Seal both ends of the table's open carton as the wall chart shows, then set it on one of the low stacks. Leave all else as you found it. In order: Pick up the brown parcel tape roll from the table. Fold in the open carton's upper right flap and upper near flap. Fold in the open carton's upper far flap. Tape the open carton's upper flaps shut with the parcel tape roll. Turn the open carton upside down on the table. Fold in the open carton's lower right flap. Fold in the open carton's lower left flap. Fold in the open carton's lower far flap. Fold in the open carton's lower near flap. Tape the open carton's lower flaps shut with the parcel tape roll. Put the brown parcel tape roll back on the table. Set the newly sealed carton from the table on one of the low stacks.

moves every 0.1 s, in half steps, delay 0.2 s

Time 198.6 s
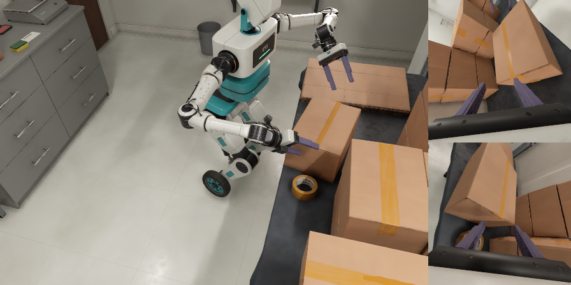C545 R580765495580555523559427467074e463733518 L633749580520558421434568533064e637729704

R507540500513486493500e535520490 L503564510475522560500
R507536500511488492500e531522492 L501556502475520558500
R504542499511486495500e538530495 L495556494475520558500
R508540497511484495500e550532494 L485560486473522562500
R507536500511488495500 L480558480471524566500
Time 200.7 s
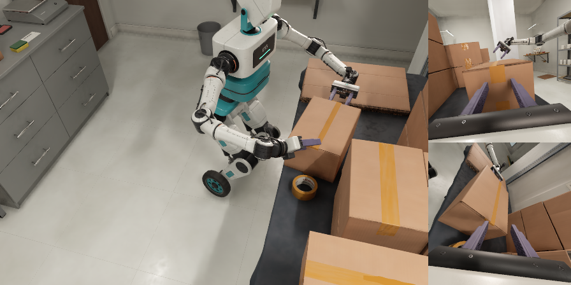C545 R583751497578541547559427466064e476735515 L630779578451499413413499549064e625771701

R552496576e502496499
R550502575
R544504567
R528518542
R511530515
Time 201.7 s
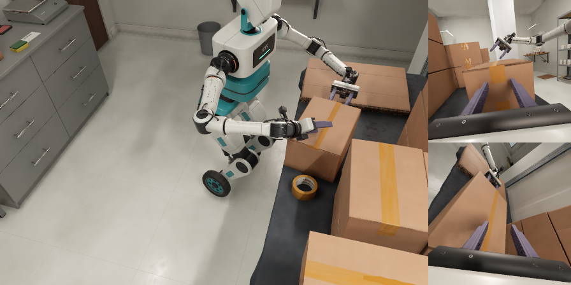C545 R598757519578541547559427466064e477737515 L630779577451499413413499549064e625771701

hold
hold
hold
hold
R502528499
R502536499
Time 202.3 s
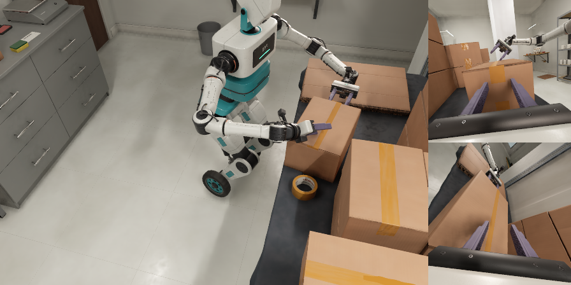C545 R598758519579540547558426465062e477738515 L629779578451499413413499549064e625771701

R502542499
R502546499
hold
hold
hold
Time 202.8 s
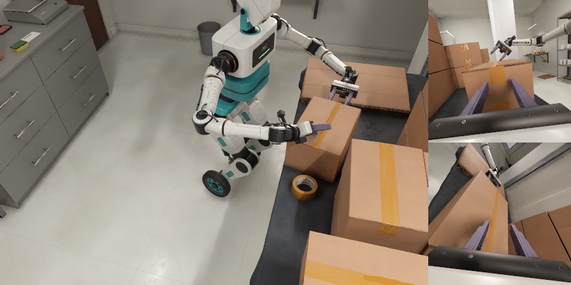C545 R598758519579538548557426464061e476739515 L629778578451498413413499549064e625771701

R502514499
R502486496
R496462491
R488446479
R470462455
R453484428
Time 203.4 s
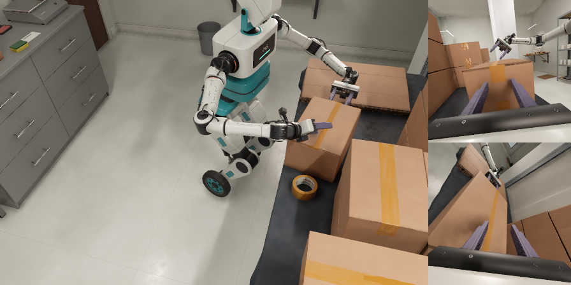C545 R597753518578541547559427466064e477736515 L630779577451499413413499549064e625771701

R446492415e499488498
R448496422
R461522439
R476552460
R492580479
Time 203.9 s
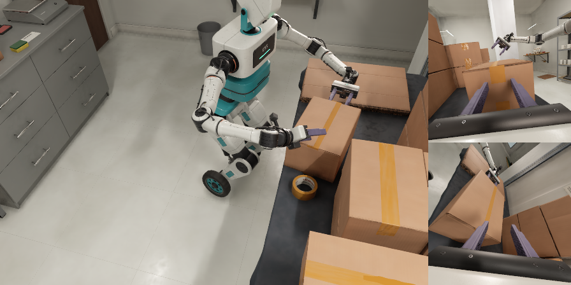C545 R585749499578541547559427466064e477735515 L630779578451499413413499549064e625771701

R501596492
R503602498
R503598500 L498500497
R511572515 L491500484
R517542527 L484500472
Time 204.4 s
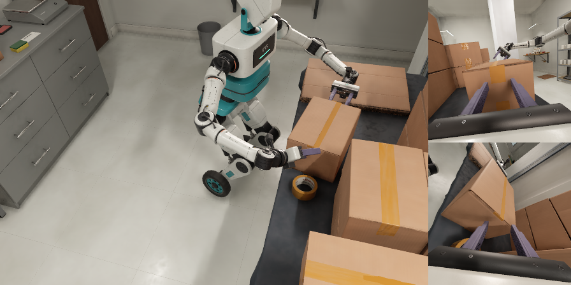C545 R583773494578541547559427466064e478742515 L630779577451499413413499549064e625771701

R517520527 L484502472
R512508521 L488504479502498499500
R510504517 L490504483
R511506522 L486506481
R513514525 L485514479
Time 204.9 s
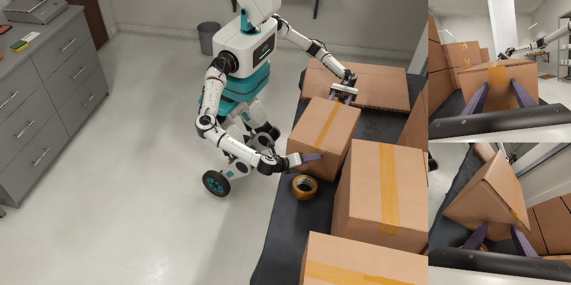C545 R586781499579542546559427466064e477744516 L627779572451499413413499549064e625771698

R513520528 L484520477
hold
R516520528
Re504500499
hold
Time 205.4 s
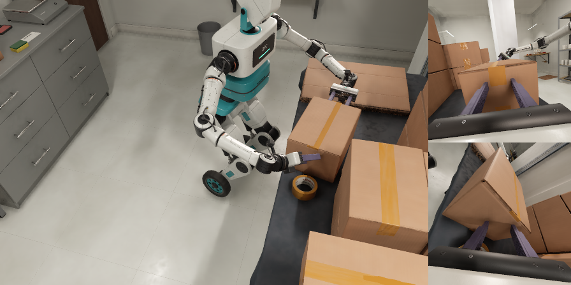C545 R586781499579542544558426466063e477744516 L627779572451498413413499549064e624772697

hold
hold
R514514527 L484514477
R514506527 L484508477
R514494527 L484494477
R514478527 L484478477
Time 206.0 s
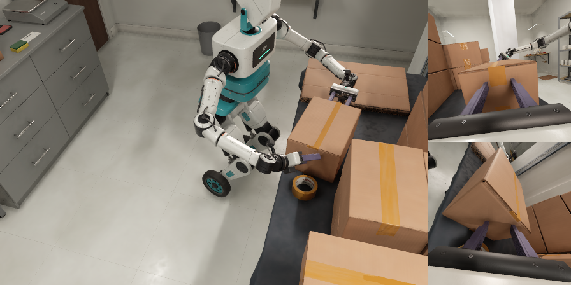C545 R586781499579542545558426466063e476743516 L627779572451498413413499549064e625772697

R514462529 L483462480
R516452533 L483456483
R516452533 L483456483
R515454531 L483456483
R515456531 L484458482
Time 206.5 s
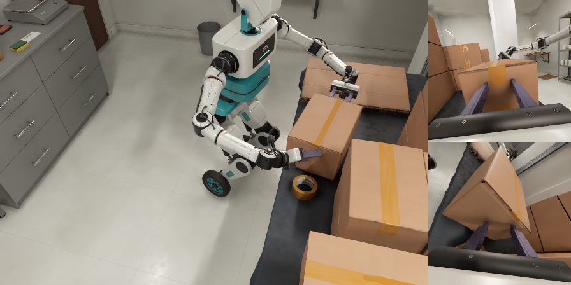C545 R586774499579543543559427466063e475740516 L627771571451500413413499549064e627768698

R515462531 L484464482
R515472531 L484474482
R515480531 L484482482
R515488531
L483496483
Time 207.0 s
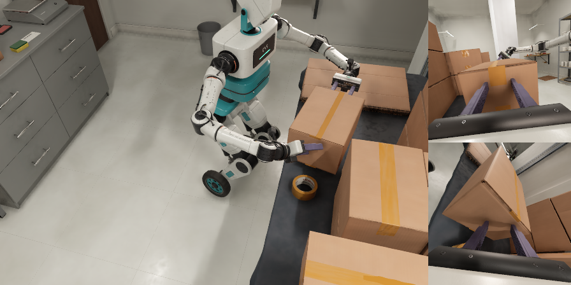C545 R586765499579543543559427466063e475738515 L627763571451500413413499549064e629765699

L483498483
hold
R515494531 L483496483
R513480535 L482482486
R513462538 L482464488e509482499
R512444541 L481446491e514472502
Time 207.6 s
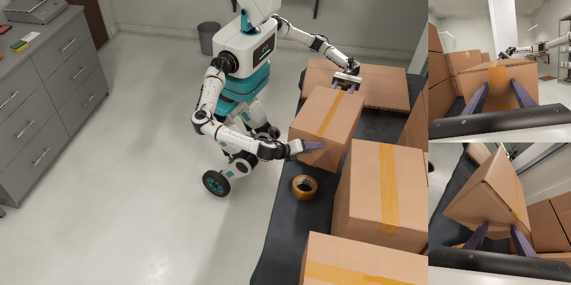C545 R586764499579543544559427466063e475737515 L627761571451499413413499549064e629764700

R511432542 L480434492
R509428543 L478428494
R509426543 L478428494
R510428545 L480430492
R510428545 L480430492
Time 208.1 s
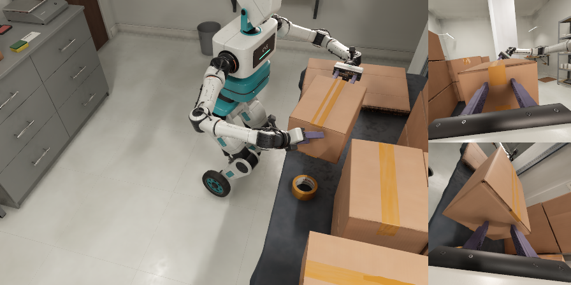C545 R585748501579543543559427466063e474733515 L626745574451500413413499549064e632756703

R512426543 L478430494
R512428543 L478432494
R512438541 L479442491
R513452538e516484495 L481456487
R513472535 L481478484
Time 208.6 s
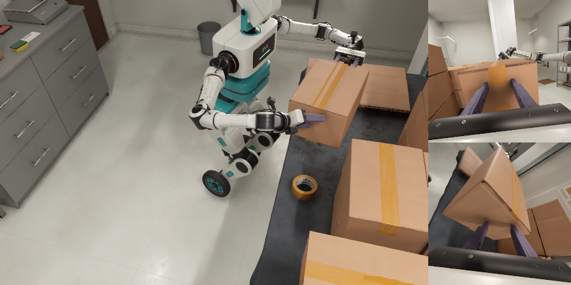C545 R584729504579543543559427466063e476729515 L624727577451500413413499549064e635747705

L483494483
hold
hold
hold
R515490531 L482496481
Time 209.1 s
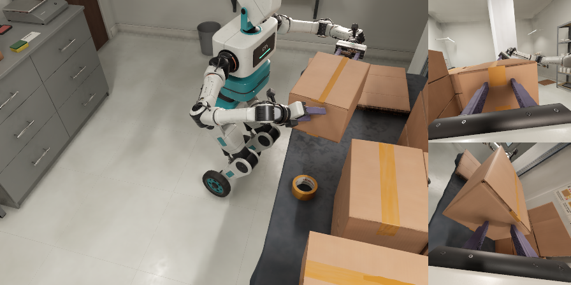C545 R584725505579543544559427466063e476727514 L624722578451499413413499549064e635745705

R515480531e510484497 L483484480e503482490
R515466531e509470499 L484470482e503468490
R513454532e510462497 L483460483e503460490
R515448531e513460498 L482452481e503456488
R515448531e513458498 L483452480e502456489
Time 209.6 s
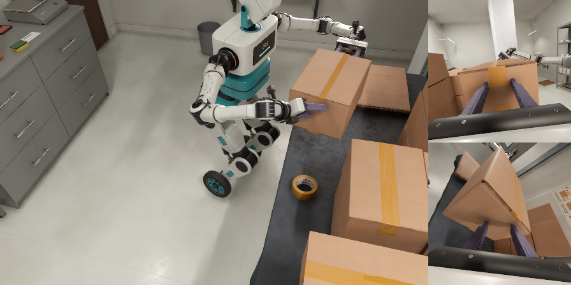C545 R584718505579543544559427466063e476721514 L624716578451499413413499549064e635739705

R513450532e510458497 L482456481e502456489
R513452532e509458499 L482456481e503456490
R515460531e509462499 L483464480e503462490
R515464531e510468497 L484470482e502468489
R515462531e510468497 L484466482e502466489
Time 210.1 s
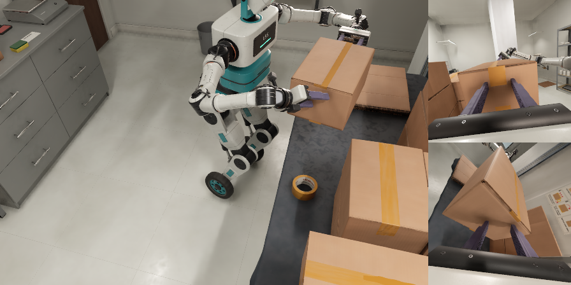C545 R584706505579543544559427466063e477710514 L624703578451499413413499549064e636727705

R513460532e509466499 L482466481e502464489
R512460531e509464499 L482466481e502464489
R515462531e509464499 L483466480e502464489
R515460531e509464499 L483464480e502462489
R513456532e510462497 L482460481e502460489
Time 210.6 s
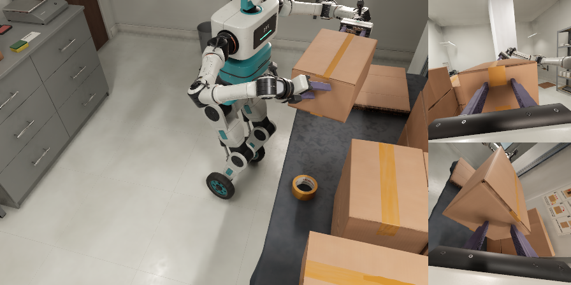C545 R584696505579543544559427466063e477700514 L624693578451499413413499549064e635717705

R513456532e509462499 L482462481e501460492
R515466531e506464498 L483470483e501464492
R515476531e504470499 L484480482e501472492
L483492480e500488490
Le500500490
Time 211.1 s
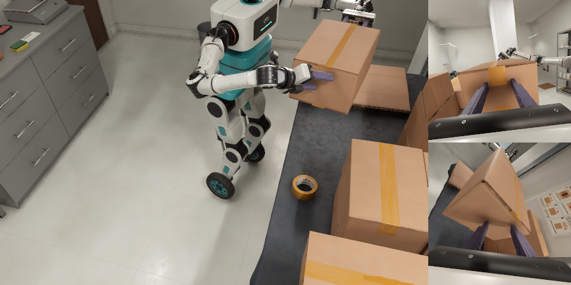C545 R584687505579543544559427466063e476689514 L624684578451499413413499549064e635707705

hold
hold
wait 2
B500500499
B500500498
B499500496
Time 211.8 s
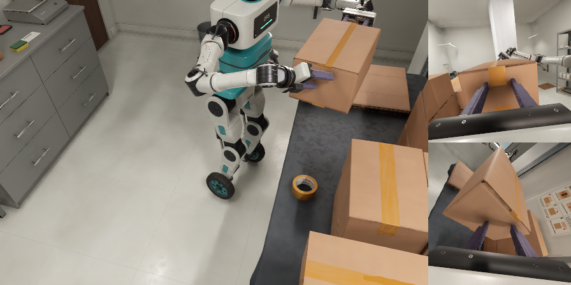C545 R583687505579543544559427466063e475688515 L624684578451499413413499549064e635707705

B499500493
B499500491
B499500490
B499500489
B499500488
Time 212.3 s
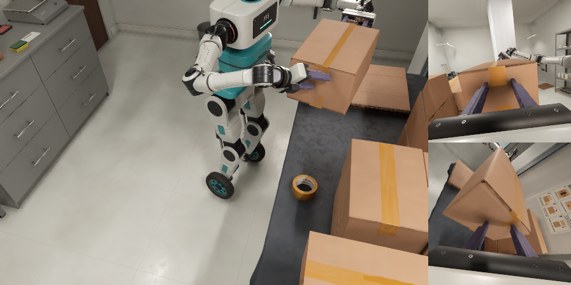C545 R580686504580543542558427464063e471688516 L622684575449499414414499551064e636707702

B498500487
B498500485
B498500484
B498500484
B498500483
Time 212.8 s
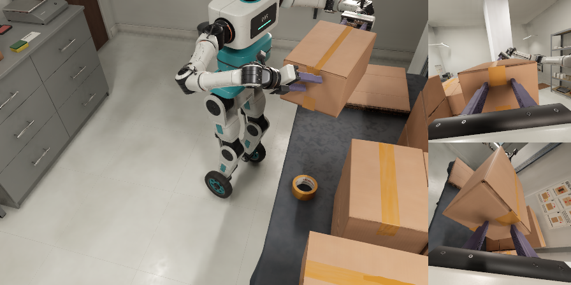C545 R571686501582543537556427461063e464688519 L617684570444499417417499556064e638707696

B498500483
B498500483
B498500483
B498500483
B498500484
